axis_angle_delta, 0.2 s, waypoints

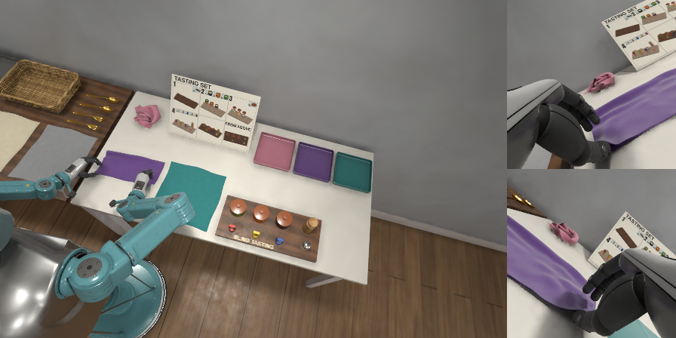R 496 -117 847, 47 6 -88, 88 -4 47, 26, tips 15 26 124, 21 67 125, 4 67 125. L 504 119 845, 43 -36 -83, -88 4 -47, 27, tips 15 -26 125, 21 -68 125, 4 -68 125. Base. Camera 36 -581 2051, 46 0 -89, 18 -98 10

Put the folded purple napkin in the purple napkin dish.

right position: -3.0 -0.4 0.2; rotation: 0.08 0.99 0.08 0.9; gripper: 2.7; thumb: 0.0 0.0 0.0; index: 0.0 0.0 0.0; middle: 0.0 0.0 0.0
left position: -3.0 0.3 0.1; gripper: 2.7; thumb: 0.0 0.0 0.0; index: 0.0 0.0 0.0; middle: -0.1 -0.1 0.0
base: 0.0 0.0 0.0
